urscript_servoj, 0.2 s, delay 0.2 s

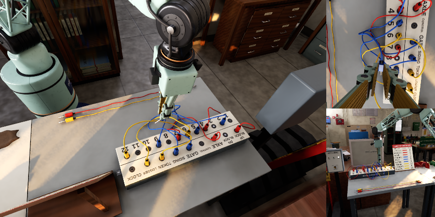R joints 53 36 83 1 66 -47, 527 -658 199, -4 7 -100, -11 -99 -7, 13. Torso joints 15. Base. Camera 361 -997 700, 27 56 -79, 93 -38 5
servoj([0.9277, 0.6300, 1.4419, 0.0114, 1.1546, -0.8204])
rq_move(236)
set_torso([0.015])
set_base([0.000, 0.000, 0.0000])

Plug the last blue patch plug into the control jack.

servoj([1.0177, 0.6159, 1.4670, 0.3199, 0.9449, -1.1424])
rq_move(255)
